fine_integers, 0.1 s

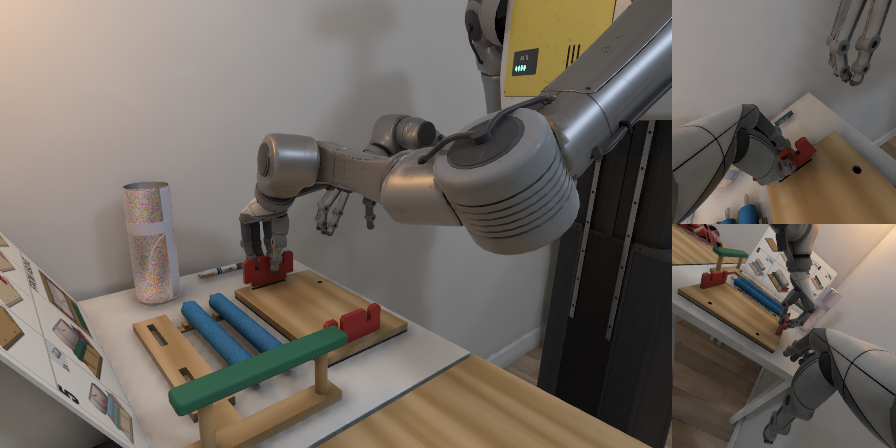R 369 -240 81, 9 3 -100, 94 34 10, 104, tips 9 -10 133, 25 112 135, 7 113 135, -11 113 131. L 556 -136 55, -2 -1 -100, -34 94 -1, 3, tips 16 -38 134, 25 -57 136, 6 -58 135, -11 -56 130. Base. Camera 635 615 351, -25 -93 -28, -97 26 1
36920,-23994,8080,17683,25281,1233,10370,877,-987,13310,2489,11223,13492,653,11267,13535,-1137,11307,13135,55571,-13594,5456,5382,-30757,180,303,1649,-3816,13427,2453,-5726,13588,604,-5750,13496,-1114,-5624,13049,0,0,0

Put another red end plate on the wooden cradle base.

36927,-23998,8077,17682,25282,1233,10370,878,-985,13311,2491,11221,13493,655,11266,13535,-1140,11305,13136,55770,-13569,5257,5383,-30758,179,0,1550,-5816,12721,2276,-4420,13060,634,-5520,13395,-1107,-5318,12907,15,0,-3
